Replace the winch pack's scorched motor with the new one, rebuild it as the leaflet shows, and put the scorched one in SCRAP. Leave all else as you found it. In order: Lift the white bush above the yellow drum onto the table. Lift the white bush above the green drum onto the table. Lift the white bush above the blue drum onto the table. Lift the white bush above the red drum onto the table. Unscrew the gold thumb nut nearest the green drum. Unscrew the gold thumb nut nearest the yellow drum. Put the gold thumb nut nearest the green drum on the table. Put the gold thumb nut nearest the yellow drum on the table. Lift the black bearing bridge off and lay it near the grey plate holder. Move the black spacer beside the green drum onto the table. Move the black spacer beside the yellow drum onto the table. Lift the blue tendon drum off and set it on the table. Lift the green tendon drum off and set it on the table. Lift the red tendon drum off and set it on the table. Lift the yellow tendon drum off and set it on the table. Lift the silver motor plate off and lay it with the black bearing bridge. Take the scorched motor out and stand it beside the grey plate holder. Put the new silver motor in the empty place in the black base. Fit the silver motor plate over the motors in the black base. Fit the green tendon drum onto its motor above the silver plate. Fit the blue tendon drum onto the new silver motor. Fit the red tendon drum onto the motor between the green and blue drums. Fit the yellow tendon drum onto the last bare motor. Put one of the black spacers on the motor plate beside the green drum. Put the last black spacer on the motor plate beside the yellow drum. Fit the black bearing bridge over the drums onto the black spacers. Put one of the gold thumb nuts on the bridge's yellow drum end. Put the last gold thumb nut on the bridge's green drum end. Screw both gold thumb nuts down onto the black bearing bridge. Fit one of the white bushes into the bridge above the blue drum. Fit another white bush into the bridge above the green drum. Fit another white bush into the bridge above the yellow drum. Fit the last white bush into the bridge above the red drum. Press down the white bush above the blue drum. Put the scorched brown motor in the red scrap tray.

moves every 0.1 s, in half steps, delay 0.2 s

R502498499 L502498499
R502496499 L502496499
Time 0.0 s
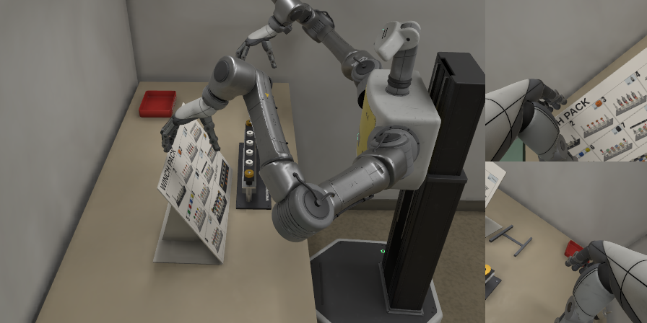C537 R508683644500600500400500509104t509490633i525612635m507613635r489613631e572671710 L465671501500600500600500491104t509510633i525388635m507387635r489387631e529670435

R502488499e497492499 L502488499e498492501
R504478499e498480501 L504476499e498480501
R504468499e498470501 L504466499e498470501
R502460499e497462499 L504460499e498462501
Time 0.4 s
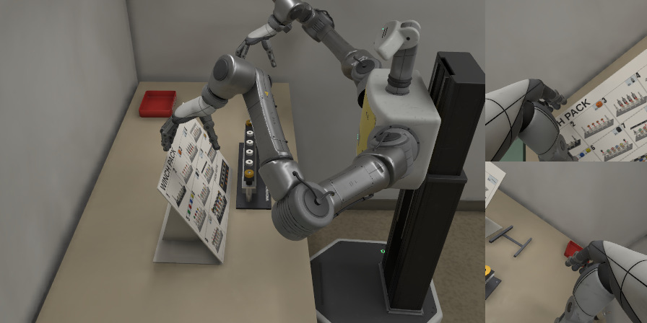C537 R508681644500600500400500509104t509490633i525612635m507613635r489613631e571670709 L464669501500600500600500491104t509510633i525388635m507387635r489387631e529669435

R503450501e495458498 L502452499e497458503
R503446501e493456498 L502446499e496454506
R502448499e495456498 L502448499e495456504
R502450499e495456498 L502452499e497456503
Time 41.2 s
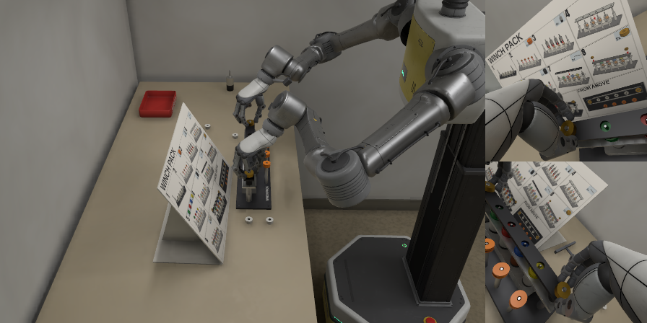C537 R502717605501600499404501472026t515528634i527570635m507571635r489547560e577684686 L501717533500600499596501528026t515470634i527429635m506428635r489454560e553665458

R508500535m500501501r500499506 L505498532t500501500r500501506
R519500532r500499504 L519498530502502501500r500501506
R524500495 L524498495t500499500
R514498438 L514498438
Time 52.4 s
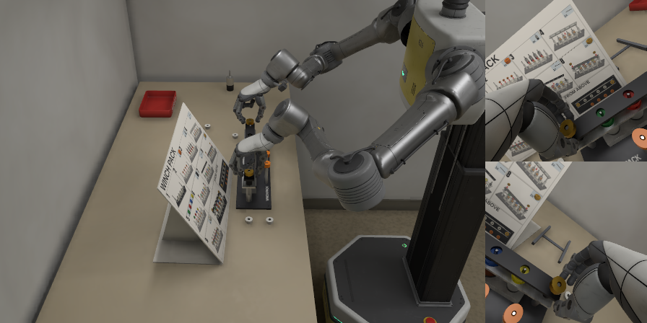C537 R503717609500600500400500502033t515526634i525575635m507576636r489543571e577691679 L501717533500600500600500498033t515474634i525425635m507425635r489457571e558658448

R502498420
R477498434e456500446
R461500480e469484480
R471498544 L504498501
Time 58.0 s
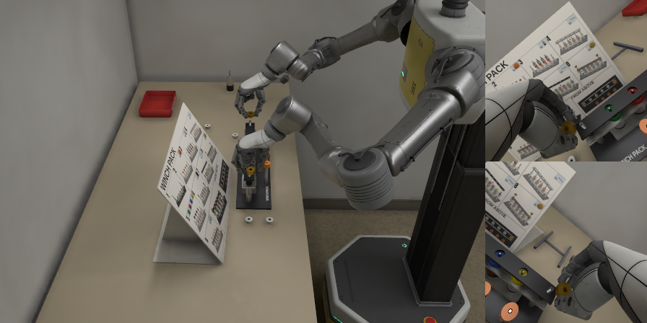C537 R503711610500600500400500492019t516532634i525568635m507569635r489547560e576687681 L503711527500600500599500488020t516467634i526432635m507430636r489453560e561653443

R505528548500468500500t500514496 L520548432500530500500t501487496i499505498m499508497e559482452
R506558550500472500500t500514496m500491497 L519564436502526499500t501487496i499506498e550492465
R505580548498476501500t500514496 L516572439502524499500t501487496
R506588542498478501500t499514496 L517574441500526500500t501487496
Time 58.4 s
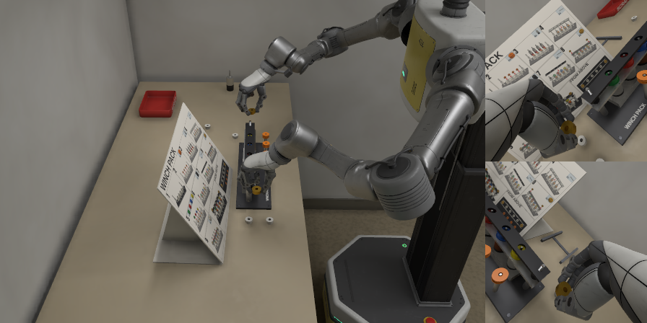C537 R504716620500600501405501468019t516533634i525568635m507569635r489547560e584682693 L507719512500600500594500466019t516467634i526432635m506430636r489453560e575647430

R507588533499482502500t499514496 L516572448500522500500t501487496
R507584523501488502500t499514496m499491496 L512572461500514500500t501487496
R504568513500492500500t499514496i500495499 L506560477500508500500t501487496
R502544506t499514496 L504538493t501487497
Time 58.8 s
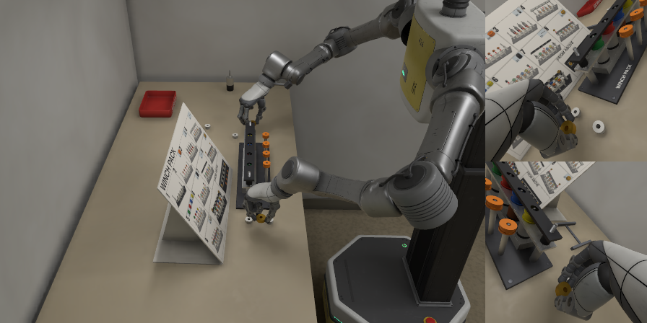C537 R505735629500600500411500454019t516533634i525568635m507569636r489547560e594683698 L510736500500600500587500450019t516467634i526433635m506431636r489453560e584649425

R502522501t500507498i500498499m500496498 L504520499t500493498i499503499m500504498
R502508499t500499500i499500500m501500500 L502506501t500500499i500501500m500501500
Ri499501500m501501500 L502500501t500501500i500499500m500499500
Lm500499500
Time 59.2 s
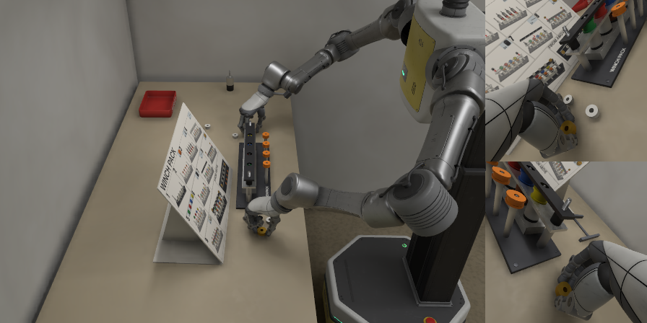C537 R505744630500600500413500451020t516532634i526568635m507569635r489547560e596686697 L511744498500600500586499448020t516467634i526432635m506430635r489453560e585654426

R502500501t500499500i500501500m500501500 Li500498500m500499500
Ri500502500m500501500 Lt500501500m500498500
Rt499495500i500506500m500506500r500500501 Lt499504500i500495500m500495500
Rt499491500i500509500m499510500r500498505 Lt499509499i500491500m500492499r500502505
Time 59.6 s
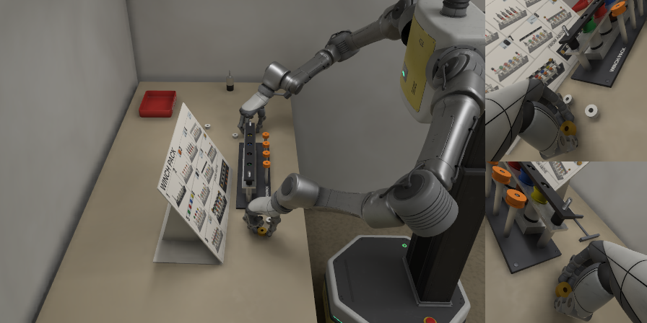C537 R505744630500600500413500451023t515531634i525569635m507571635r489547560e596687697 L511744498500600500586500448023t515469634i526431635m506429636r489453560e585654426

Rt498487500i500509500m499513500 Lt499509500i500490501m500492500r500503507
Rt498488499m499511499r500499506 Li500493500r500503507
Rr500499506 Li500497500r500501506
R502492499t500499500i500502500m500503500r500499505 L502492499
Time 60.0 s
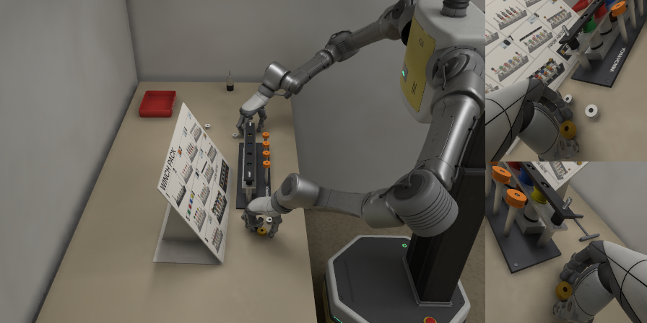C537 R505744630500600500413500452043t514521634i525578635m506581635r489545565e596687697 L511744498500600500586500448041t514478634i526421636m506421635r489456566e585654426

R502480499t501504501m500497501r500499504 L502480499r500500503
R501462498500502500500m501495501r500499502 L500466506500498500500
R500444492500506500500e483480507 L497452518500494500500
R499428482500512500500e476480503 L494438531500488500500
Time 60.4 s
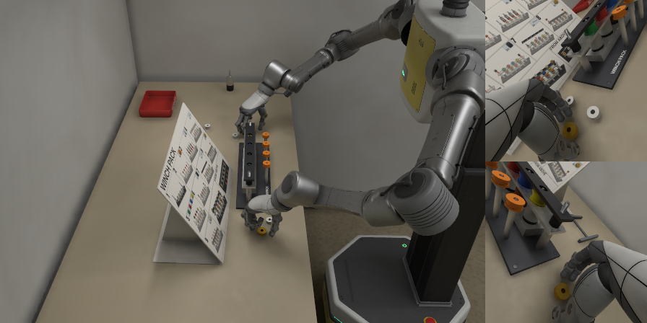C537 R505741630500600500412500452048t513519634i525581635m506584635r489544571e596686697 L511741498500600500586500449044t514479634i526420635m506420636r489456571e585653425

R499416473500516500500m500499500 L490430546500482500500
R496408466500518500500 L487426556500478500500e458490522
R497410459500520500500 L484424561500476500500e451490526
R498428455502524499500 L485428563500474500500e445496534
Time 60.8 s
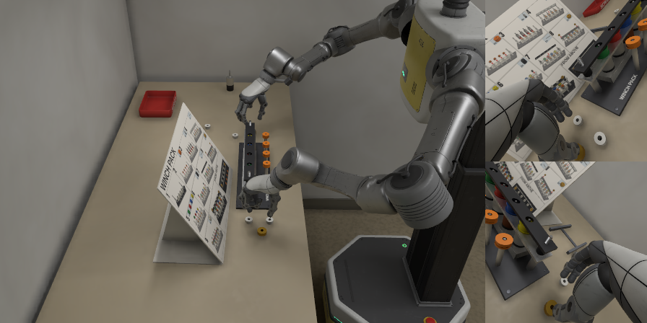C537 R505725625500600500408500461044t514520634i525581635m507581635r489543571e592682698 L508728506500600500591500458044t514479634i526420635m506419636r489457571e582649426

R496456451501528498500 L486438566500474500500e440504544
R496478449500532500500 L482454569498472501500
R495492445500534500500 L481476574498470501500
R495498447500532500500 L482490569500472500500
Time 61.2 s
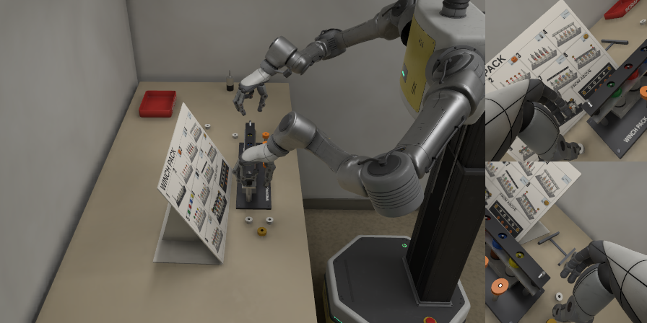C537 R503712615500600500402500480044t514520634i525581635m507581635r489543571e582683691 L505713520500600501597500477044t514479634i526420635m506419636r489457571e571648433

R496500457502524499500 L487498556500478500500
R501500473502514499500 L493498535498486501500
R502498487501506502500 L500498515
hold
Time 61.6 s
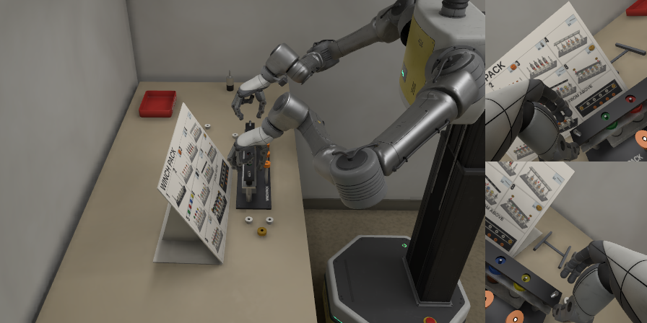C537 R502712605500600500400500501044t514520634i525581635m507581635r489543571e574689677 L501712533501600501600499496044t514479634i526420635m506419636r489457571e559655447

L502498501501500502500
R502498501
hold
R502508499 L502510499
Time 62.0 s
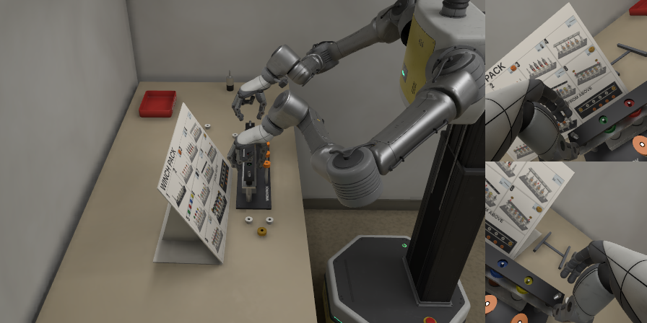C537 R502712604500600500400500502044t514520634i525581635m507581635r489543571e573690675 L501711534500600500600500498044t514479634i526420635m506419636r489457571e557656449

R502526499 L502526499e501510504
R502538501t501504500i500497500m500496500 L502540499t501496500i500503500m501504500
R501540502499500498500t501506500i500496500m500495500 L502542499500500500500t501495500i500505500m501505500
R502532499i500496500m500495500 L502532499t501495500m500506500
